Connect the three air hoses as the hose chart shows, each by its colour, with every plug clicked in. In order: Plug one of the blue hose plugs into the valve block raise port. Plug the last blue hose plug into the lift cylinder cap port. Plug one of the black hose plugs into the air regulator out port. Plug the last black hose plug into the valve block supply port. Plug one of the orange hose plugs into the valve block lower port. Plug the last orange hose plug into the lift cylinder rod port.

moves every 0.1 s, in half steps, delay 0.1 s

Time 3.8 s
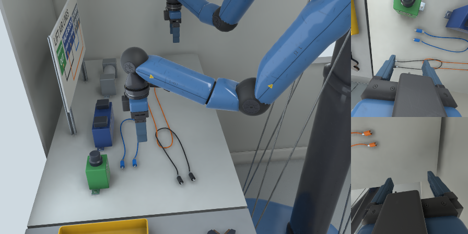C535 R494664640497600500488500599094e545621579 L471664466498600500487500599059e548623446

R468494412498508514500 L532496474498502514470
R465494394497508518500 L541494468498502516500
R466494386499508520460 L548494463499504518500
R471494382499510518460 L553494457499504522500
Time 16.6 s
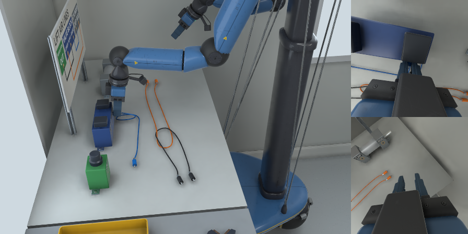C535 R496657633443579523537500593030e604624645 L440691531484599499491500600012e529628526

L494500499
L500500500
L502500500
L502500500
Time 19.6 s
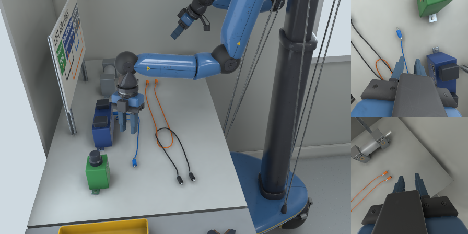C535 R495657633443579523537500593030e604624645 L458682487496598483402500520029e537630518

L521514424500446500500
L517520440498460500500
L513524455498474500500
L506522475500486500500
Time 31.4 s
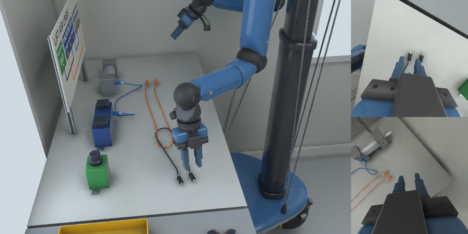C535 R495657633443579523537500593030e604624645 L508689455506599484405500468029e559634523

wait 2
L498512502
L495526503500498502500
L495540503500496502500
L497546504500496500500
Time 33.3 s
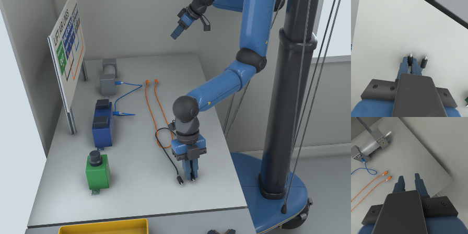C535 R495657633443579523537500593030e604624645 L507701456506599484406500465012e559634522

hold
L500484500
L496468499500504500500
L482450499500520500500
L462438500500538500500
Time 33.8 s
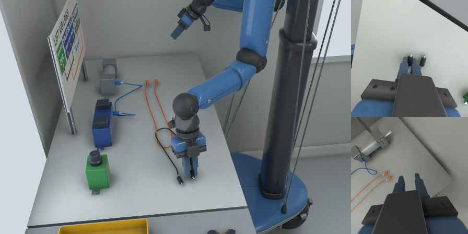C535 R495657633443579523538500593030e604624645 L506696456505599484405500468012e559634522

L439448499500560500500
L423468499500576500500
L419486500500584498500
L419494500500586500500
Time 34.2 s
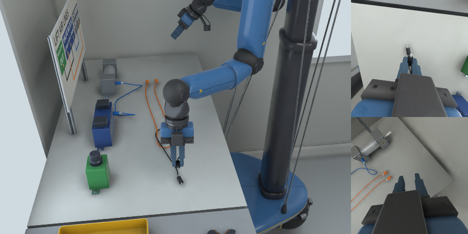C535 R495657633443579523538500593030e604624645 L492686456497598483401500516012e553633518

L421496500500586500500
L423496501500586500500
L423498503502586500500
L421498502502584502500
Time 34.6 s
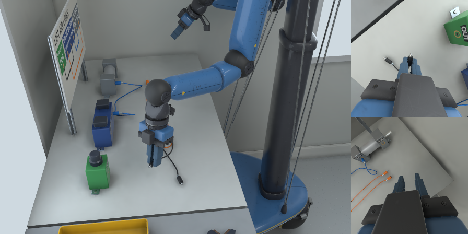C535 R495657633443579523537500593030e604624645 L475686456488599488432501573012e544631511

L423502501500576502500
L429510502500566500500
L439516501500550500500
L452518499500534502500
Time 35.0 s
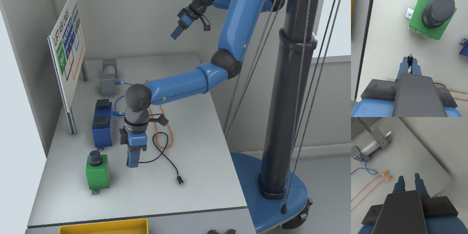C535 R495657633443579523537500593030e604624645 L459687456484599497479500598012e532627504

L468516499500518502500
L482512499
L492506499
hold
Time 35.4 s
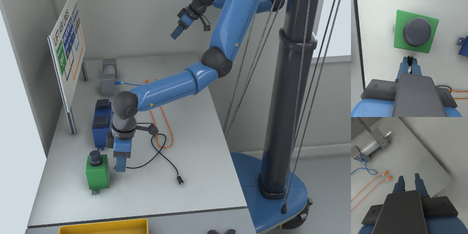C535 R495657633443579523537500593030e604624645 L452691456483598499491500600012e528625502

hold
L498500498
L493502495
L485500494
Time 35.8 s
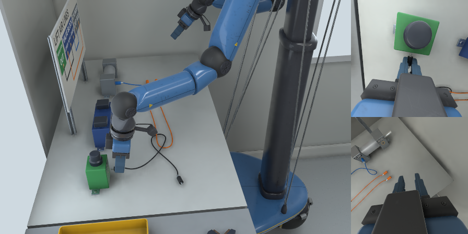C535 R495657633443579523537500593030e604624645 L451691456483598499491500600012e527624501

L478500497
L476498498498500500500
L476500496
L476500496
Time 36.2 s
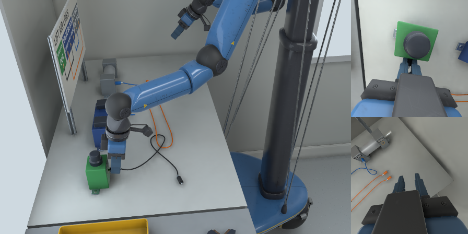C535 R496657633443579523537500593030e604624645 L449691455484599498491500600012e523622499

L478500497
hold
hold
L484500498
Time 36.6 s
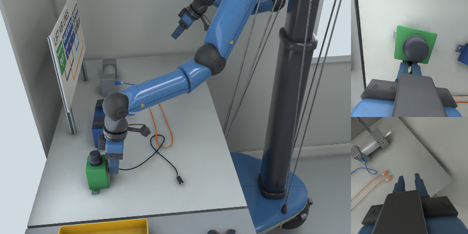C535 R496657633443579523537500593030e604624645 L447691455484599498491500600012e522622499

L486500498
hold
L488500498
L492500499
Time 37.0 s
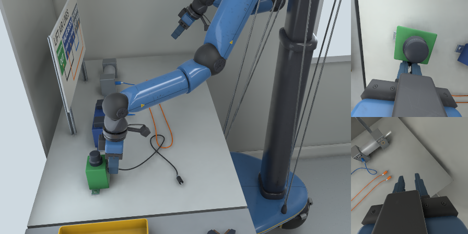C535 R496657633443579523537500593030e604624645 L447691455484599498491500600012e522622499

L496500499
L502500500
L504500501
hold
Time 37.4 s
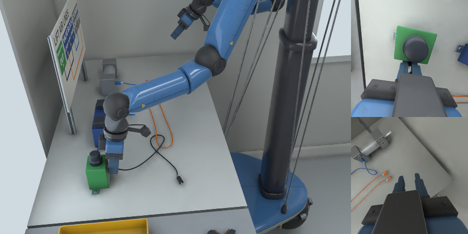C535 R495657633443579523538500593030e604624645 L447691455483599498491501600012e524623500

hold
L504500503500500500517
hold
hold
hold
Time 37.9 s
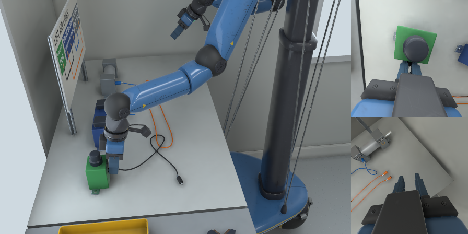C535 R495657633443579523538500593030e604624645 L448691455483598498491501600018e524623500

hold
hold
hold
hold
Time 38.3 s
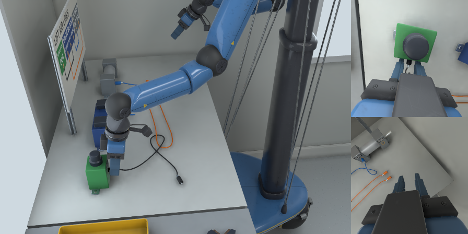C535 R495657633443579523537500593030e604624645 L448691455483598498491501600029e524623500

hold
L506488501502500500500
L516474500502498500500
L533460499500482500500
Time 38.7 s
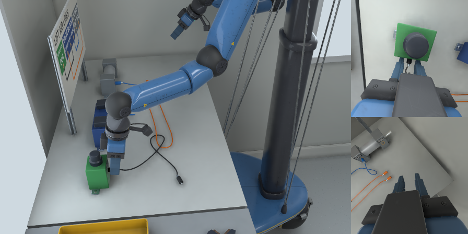C535 R495657633443579523537500593030e604624645 L450688455483598498490500600029e526624501

L551454499500462500500
L565462496500438500500
L574478495500422498500
L574494493502414498500
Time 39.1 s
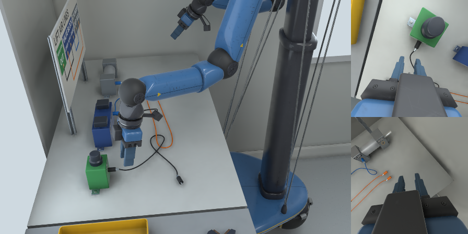C535 R495657633443579523538500593030e604624645 L463681454485598491450500586029e536629506

L572502492500412500500
L570506492500412500500
L570508492500412500500
L572508492500414500500
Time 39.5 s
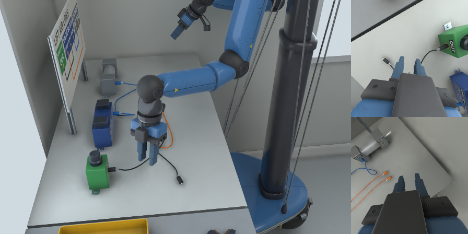C535 R495657633443579523538500593030e604624645 L478682453493599484407499536029e545632511

L572508494500416498500
L567510496500424498500
L561514495500436500500
L551520495500452500500
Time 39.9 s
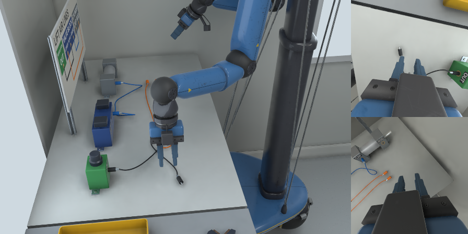C535 R495657633443579523537500593030e604624645 L493684452503599483402499480029e551633515

L539524498500468500500
L522524499500482500500
L508520501
L502510500
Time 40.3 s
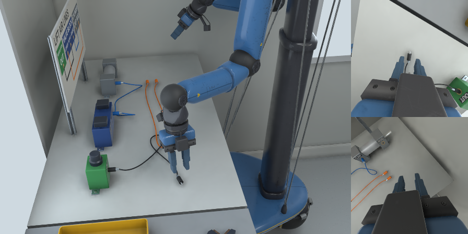C535 R495657633443579523537500593030e604624645 L499689451505599484407499464029e553633516

hold
L500500500
hold
L498502500
L498512502500500498500
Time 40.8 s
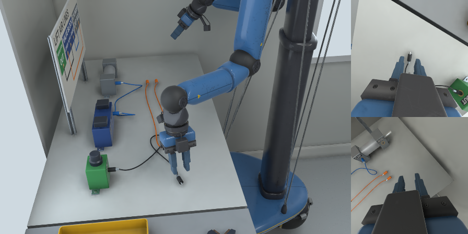C535 R495657633443579523537500593030e604624645 L499690451505599484406499465029e553633516

L495526503500498498500
L495538505500496500500
L495546505498496500500
L497538506
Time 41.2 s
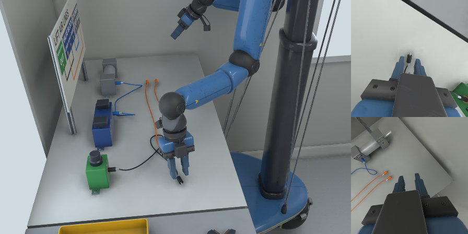C535 R495657633443579523537500593030e604624645 L498698452507598484407500463029e552633516

L499522504
L502510502
L500502500
hold
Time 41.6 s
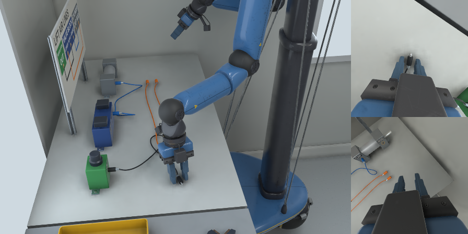C535 R495657633443579523537500593030e604624645 L498701453507598484407500463029e552633516

hold
L500500500500500500478
hold
hold
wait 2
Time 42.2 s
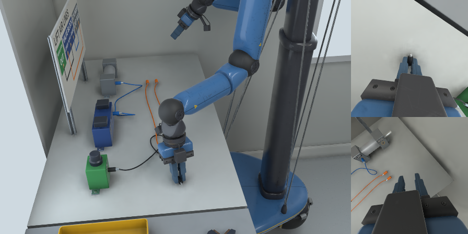C535 R495657633443579523537500593030e604624645 L498701453507598484407500463012e552633516

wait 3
L500486500
L500470502
L492452515500510500500
L479438529500524500500
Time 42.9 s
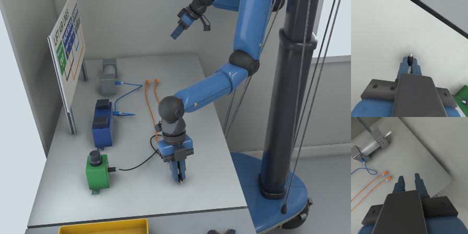C535 R495657633443579523537500593030e604624645 L497696453507598483407500463012e553633517

L462448553500540500500
L448468575502552500500
L443486583502562500500
L443494583502566500500
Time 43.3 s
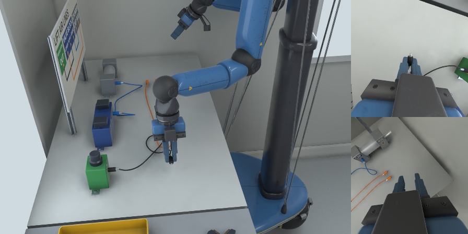C535 R495657633443579523538500593030e604624645 L488686466501598482400500496012e555634521

L446498581500568500500
L446500579500572500500
L446500579502572500500
L446498581502572500500
